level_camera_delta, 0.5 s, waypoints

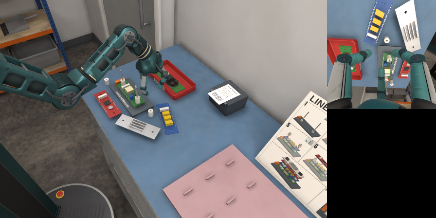R -58 651 711, 0 100 0, -99 0 -14, 55, tips 0 -36 153, 31 18 152, -31 18 153. Base. Camera 790, -1 74 67, 100 1 0

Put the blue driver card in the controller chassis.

R556589443501489500501t500500500i499500500m500500500 B500500500
